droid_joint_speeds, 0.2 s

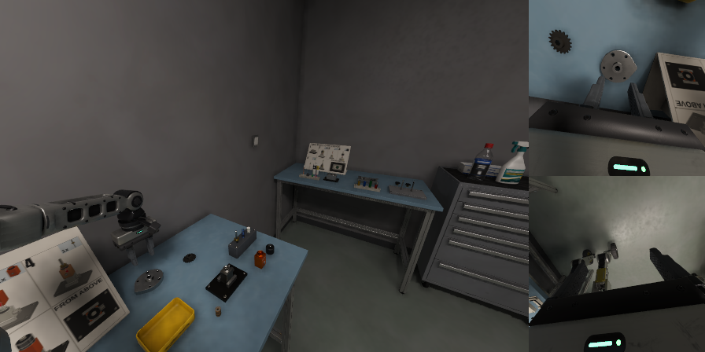R joints 59 76 -52 128 89 -101 51, 329 -302 212, 0 0 -100, -1 -100 0, 110. L joints 98 89 -114 70 96 -75 -111, 329 632 115, 0 0 -100, -100 3 0, 42. Torso joints 468. Base. Camera 121 46 564, 82 47 -33, 49 -87 0

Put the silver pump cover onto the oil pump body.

[0.00, 0.00, 0.00, 0.00, 0.00, 0.00, 0.00, 0.00, -0.31, -0.15, -0.17, -0.14, 0.24, 0.43, -0.05, 0.62, 0.000, 0.000, 0.000, 0.00]
